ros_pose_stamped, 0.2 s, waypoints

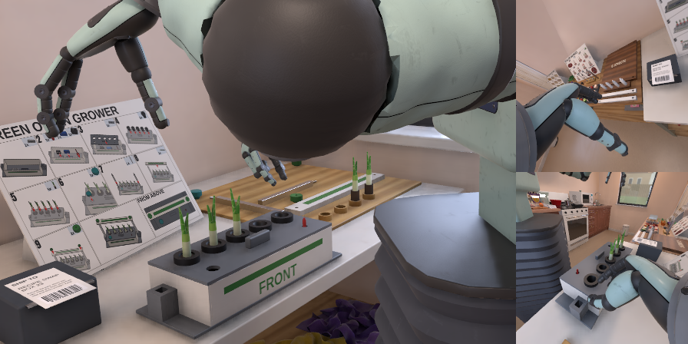R 274 -395 136, -54 35 -77, 55 84 0, 15, tips 13 20 104, 13 59 106, 5 36 62. L 457 114 335, 0 0 -100, -100 0 0, 81, tips 13 10 103, 18 -89 104, 3 -90 105. Base. Camera 327 679 421, -2 -97 -25, -100 3 -5
right_pose: {position: {x: 0.2743, y: -0.3953, z: 0.1364}, orientation: {x: -0.269, y: -0.900, z: -0.099, w: 0.328}}
right_gripper: {position: 0.0151}
right_thumb: {thumb_x: 0.0127, thumb_y: 0.0200, thumb_z: 0.1042}
right_index: {index_x: 0.0130, index_y: 0.0591, index_z: 0.1057}
right_middle: {middle_x: 0.0053, middle_y: 0.0363, middle_z: 0.0622}
left_pose: {position: {x: 0.4573, y: 0.1139, z: 0.3346}, orientation: {x: 0.707, y: -0.707, z: -0.001, w: 0.001}}
left_gripper: {position: 0.0806}
left_thumb: {thumb_x: 0.0127, thumb_y: 0.0103, thumb_z: 0.1033}
left_index: {index_x: 0.0178, index_y: -0.0890, index_z: 0.1043}
left_middle: {middle_x: 0.0035, middle_y: -0.0895, middle_z: 0.1052}
base: {forward: 0.0000, left: 0.0000, turn_left: 0.000}

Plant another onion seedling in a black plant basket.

right_pose: {position: {x: 0.2423, y: -0.4397, z: 0.1313}, orientation: {x: -0.207, y: -0.915, z: -0.072, w: 0.339}}
right_gripper: {position: 0.0150}
right_thumb: {thumb_x: 0.0133, thumb_y: 0.0196, thumb_z: 0.1041}
right_index: {index_x: 0.0130, index_y: 0.0589, index_z: 0.1057}
right_middle: {middle_x: 0.0051, middle_y: 0.0362, middle_z: 0.0620}
left_pose: {position: {x: 0.4576, y: 0.1139, z: 0.3345}, orientation: {x: 0.707, y: -0.707, z: 0.000, w: 0.001}}
base: {forward: -0.0003, left: -0.0001, turn_left: 0.000}
